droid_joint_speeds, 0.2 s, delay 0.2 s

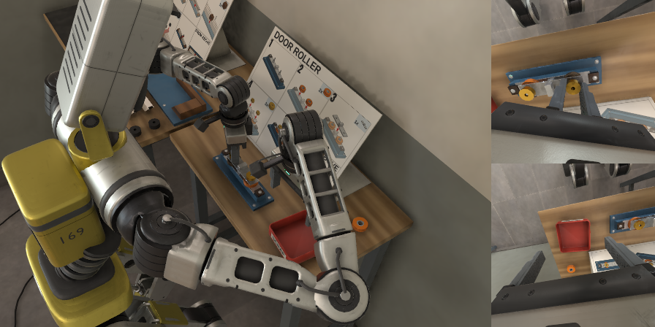R joints 75 51 -53 124 -84 116 -109, 347 -205 181, 0 0 -100, 0 100 0, 110. L joints 74 28 -78 111 78 -98 55, 378 68 64, 0 0 -100, 43 90 0, 24. Torso joints 329. Base. Camera -83 -646 970, 38 55 -74, 83 -56 1

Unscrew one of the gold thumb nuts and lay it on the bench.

[0.00, 0.00, 0.00, 0.00, 0.00, 0.00, 0.00, 0.00, -0.14, -0.04, 0.17, 0.00, -0.09, -0.15, 2.02, 0.82, 0.000, 0.000, 0.000, 0.00]
